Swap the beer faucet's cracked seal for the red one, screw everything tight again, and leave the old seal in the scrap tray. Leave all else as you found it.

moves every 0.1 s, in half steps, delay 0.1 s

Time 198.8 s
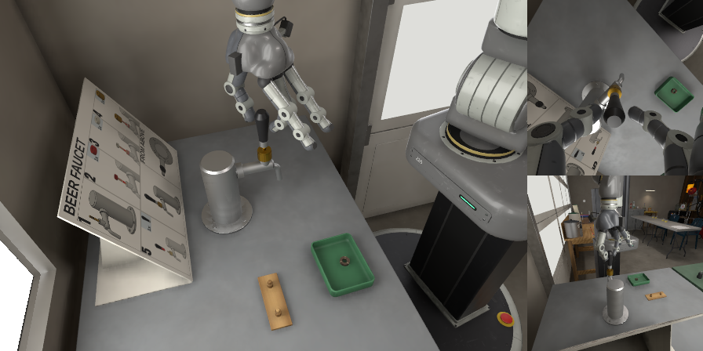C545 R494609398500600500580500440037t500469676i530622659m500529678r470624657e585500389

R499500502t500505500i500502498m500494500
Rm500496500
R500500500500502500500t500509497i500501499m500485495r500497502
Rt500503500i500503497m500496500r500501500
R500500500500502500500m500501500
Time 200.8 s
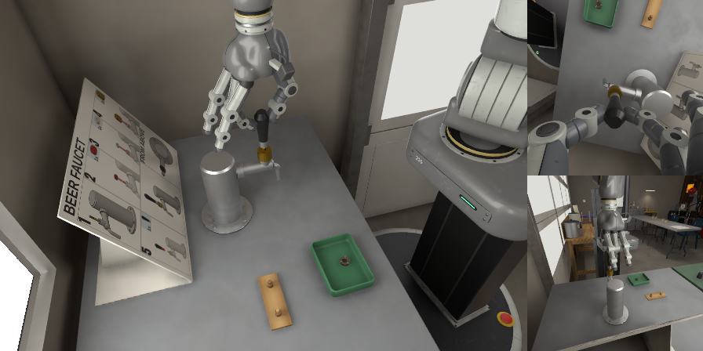C545 R494609398500600500407500462020t500477674i530599675m500520677r470599675e584500386

R498498499500598500500
R497498501500596500500i500498501r500497501
R498498499500596500500
R498498499500598500500e499502483
R499498502500600500500
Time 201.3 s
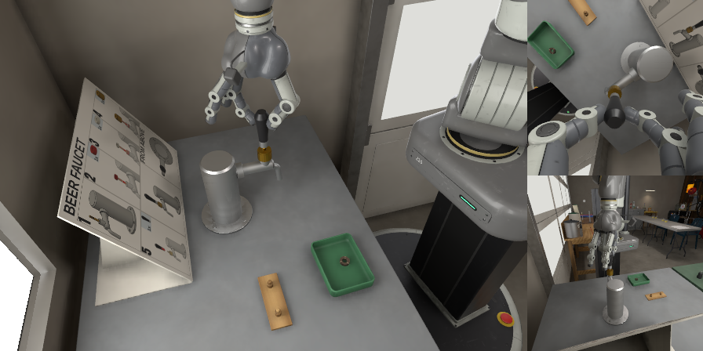C545 R494609398500600500415500552020t500477674i530596676m500520677r470596676e583501384

R498498499500602500500e496504472
R499498502500606500500
R500498500500608500500e491510448
R500498500500608500500
R500498500500606500500
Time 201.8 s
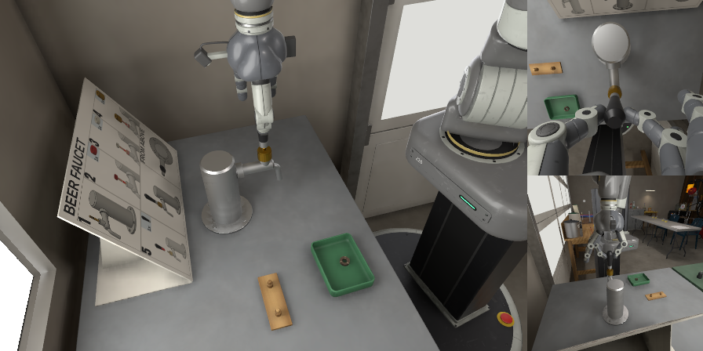C545 R494609398500600500509500600020t500477674i530596676m500520677r470596676e581503371

R500498500500606500500
R500498500500608500500
R500498500500608500500
R500498500500606500500
R500498500500606500500
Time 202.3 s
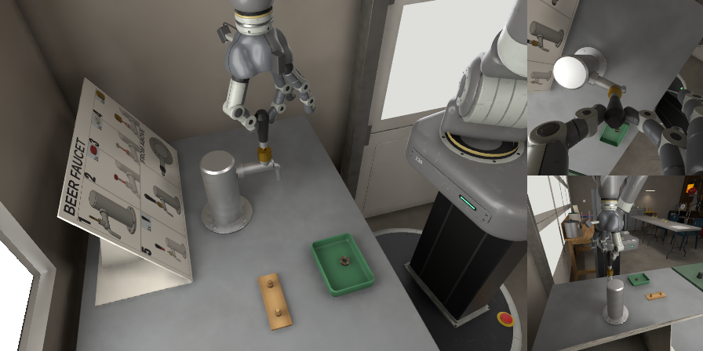C545 R494609398500600500590500544020t500477674i530596676m500520677r470596676e574515345

R500498500500606500500e461564425
R500498500500606500500
R500498500500606500500
R500500500500606500500e456576445
R500500500500582500500
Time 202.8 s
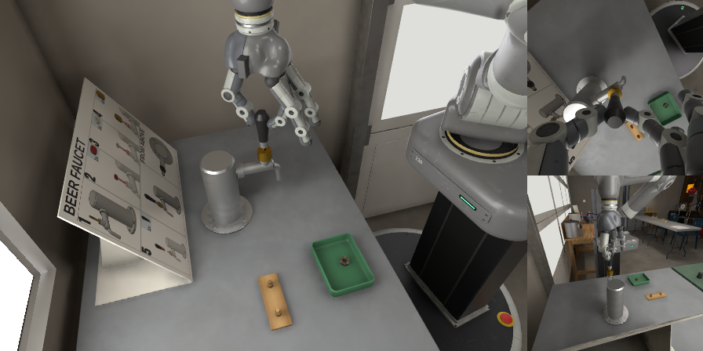C545 R494609398500600500584500446020t500477674i530596676m500520677r470596676e562535326

R499498502500538500500
hold
hold
Rt500525489i500499500m500463481r500499500
R500498500t500509497m500486495
R500498500500496500500t500499500i500501500m500501500r500501500
